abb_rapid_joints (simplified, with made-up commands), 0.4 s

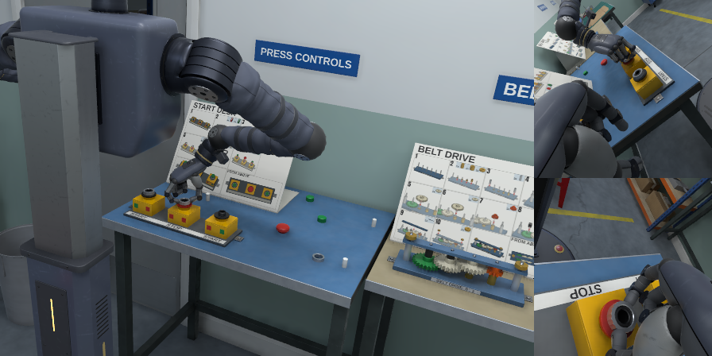R joints 51 31 -88 100 89 -62 -71, 328 -27 60, 0 0 -100, -65 76 0, 16, tips 17 25 107, 17 67 108, 6 45 62, -10 43 56, -22 42 51. L joints 32 72 -48 86 129 -81 -102, 398 359 171, -5 -26 -97, 16 95 -26, 19, tips 15 -23 125, 15 -70 125, 6 -43 74, -10 -41 66, -22 -39 59. Torso joints 790. Camera -843 -676 700, 88 30 -38, 36 -93 8
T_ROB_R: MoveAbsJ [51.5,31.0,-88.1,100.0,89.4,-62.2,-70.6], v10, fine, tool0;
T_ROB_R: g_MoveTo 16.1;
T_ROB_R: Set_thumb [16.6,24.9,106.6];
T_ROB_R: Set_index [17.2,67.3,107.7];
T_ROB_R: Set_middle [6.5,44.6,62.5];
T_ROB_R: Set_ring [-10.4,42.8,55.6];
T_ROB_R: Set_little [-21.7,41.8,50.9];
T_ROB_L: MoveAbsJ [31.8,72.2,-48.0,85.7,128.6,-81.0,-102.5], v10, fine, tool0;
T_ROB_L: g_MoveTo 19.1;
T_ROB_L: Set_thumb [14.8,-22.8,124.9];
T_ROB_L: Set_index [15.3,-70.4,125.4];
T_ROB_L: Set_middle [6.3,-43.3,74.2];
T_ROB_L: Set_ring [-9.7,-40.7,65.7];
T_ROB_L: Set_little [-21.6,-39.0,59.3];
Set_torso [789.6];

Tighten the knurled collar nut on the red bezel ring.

T_ROB_R: MoveAbsJ [47.0,36.9,-86.2,107.6,76.4,-50.9,-46.0], v80, fine, tool0;
T_ROB_R: g_MoveTo 0.7;
T_ROB_R: Set_thumb [17.5,32.3,103.7];
T_ROB_R: Set_index [18.7,58.8,103.8];
T_ROB_R: Set_middle [6.5,44.7,62.5];
T_ROB_R: Set_ring [-10.7,43.1,55.1];
T_ROB_R: Set_little [-21.2,41.7,50.9];
T_ROB_L: MoveAbsJ [31.8,72.3,-48.0,85.8,128.6,-81.0,-102.5], v10, fine, tool0;
T_ROB_L: g_MoveTo 19.2;
T_ROB_L: Set_thumb [14.9,-22.9,125.0];
T_ROB_L: Set_index [15.2,-69.8,125.4];
T_ROB_L: Set_middle [6.2,-43.4,74.4];
T_ROB_L: Set_ring [-9.7,-40.5,65.1];
T_ROB_L: Set_little [-21.3,-39.2,58.6];
